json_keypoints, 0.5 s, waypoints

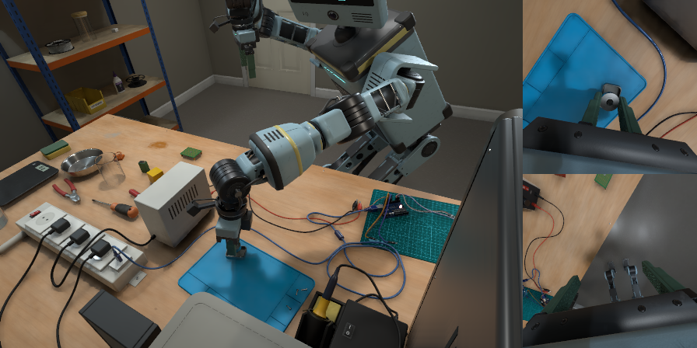R 498 25 301, 0 0 -100, 0 -100 0, 110. L 676 501 45, 11 -5 -99, -40 -92 0, 29. Camera 677 1013 649, -14 -77 -62, -96 25 -10
{"right": {"points": [497.7, 25.1, 421.3, 497.7, 90.1, 301.3, 497.8, -39.9, 301.3]}, "left": {"points": [662.8, 507.0, 163.8, 666.6, 478.7, 44.7, 686.2, 524.0, 44.8]}}

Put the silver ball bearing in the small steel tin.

{"right": {"points": [497.7, 25.1, 421.5, 497.7, 90.1, 301.5, 497.8, -39.9, 301.5]}, "left": {"points": [662.8, 507.0, 161.8, 667.5, 480.8, 42.7, 685.3, 521.9, 42.8]}}
